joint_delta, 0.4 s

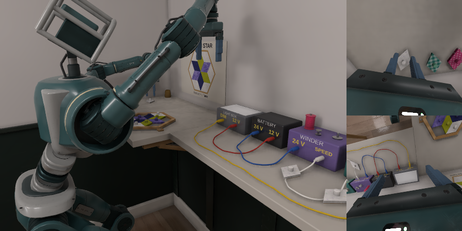R joints 134 12 -103 49 -54 115 -139, 488 -110 298, 0 0 -100, 0 100 0, 110. L joints 106 62 -95 70 -87 101 -109, 503 477 57, 1 2 -100, -90 44 0, 32. Torso joints 245. Base. Camera -94 -894 373, 46 84 -29, 87 -49 -3

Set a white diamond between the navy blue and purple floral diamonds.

R500501500501500500501500 L460482494404498467429500 B500500500
